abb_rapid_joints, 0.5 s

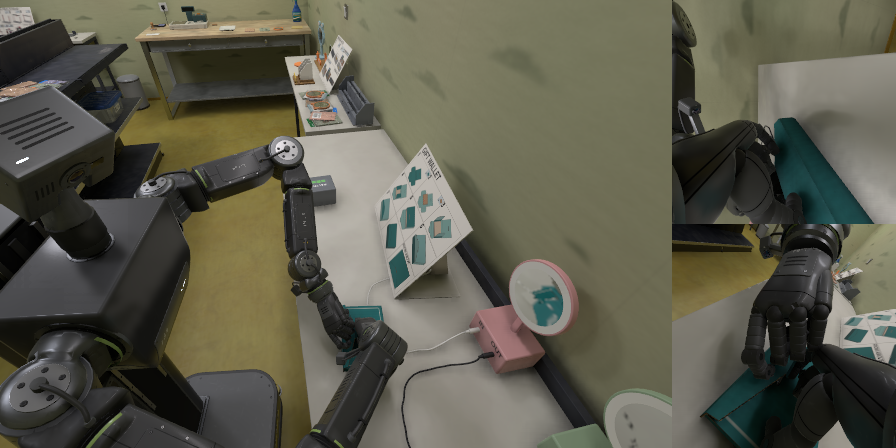R joints 75 28 -88 83 102 -57 -47, 514 -14 24, 0 -3 -100, -6 100 -3, 31, tips 13 9 91, 13 69 91, 5 36 63, -8 34 55, -18 33 50. L joints 97 34 -126 119 8 -31 34, 488 15 40, 67 -3 -74, 4 100 -1, 32, tips 12 -9 91, 13 -71 91, 5 -36 63, -8 -33 56, -18 -33 50. Torso joints 696. Base. Camera 429 -381 759, 5 74 -67, 100 -6 0
T_ROB_R: MoveAbsJ [74.8,27.9,-87.7,83.3,102.3,-56.9,-46.6], vmax, fine, tool0;
T_ROB_R: g_MoveTo 30.7;
T_ROB_R: Set_thumb [13.1,9.3,91.0];
T_ROB_R: Set_index [13.0,69.1,91.4];
T_ROB_R: Set_middle [5.4,36.1,62.6];
T_ROB_R: Set_ring [-8.3,33.7,55.3];
T_ROB_R: Set_little [-18.2,32.9,49.8];
T_ROB_L: MoveAbsJ [96.7,34.3,-125.6,119.4,8.4,-30.5,33.7], vmax, fine, tool0;
T_ROB_L: g_MoveTo 31.9;
T_ROB_L: Set_thumb [12.4,-9.0,90.9];
T_ROB_L: Set_index [12.6,-70.5,91.3];
T_ROB_L: Set_middle [5.2,-36.5,62.6];
T_ROB_L: Set_ring [-8.1,-33.4,55.6];
T_ROB_L: Set_little [-17.7,-32.7,49.8];
Set_torso [696.4];
Set_base [0.0,0.0,0.0];

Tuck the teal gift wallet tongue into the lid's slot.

T_ROB_R: MoveAbsJ [74.8,27.8,-87.9,83.3,101.9,-56.9,-46.6], vmax, fine, tool0;
T_ROB_R: g_MoveTo 31.9;
T_ROB_R: Set_thumb [12.9,9.2,91.1];
T_ROB_R: Set_index [12.8,71.3,93.2];
T_ROB_R: Set_ring [-8.3,33.8,55.4];
T_ROB_R: Set_little [-18.1,32.9,49.7];
T_ROB_L: MoveAbsJ [95.9,33.7,-125.7,118.2,8.5,-30.4,33.7], vmax, fine, tool0;
T_ROB_L: g_MoveTo 31.4;
T_ROB_L: Set_thumb [12.8,-8.8,90.4];
T_ROB_L: Set_index [12.5,-69.6,91.8];
T_ROB_L: Set_middle [4.4,-36.5,62.2];
T_ROB_L: Set_ring [-8.3,-33.6,55.7];
T_ROB_L: Set_little [-17.6,-32.8,50.3];
Set_base [0.0,-0.1,0.0];
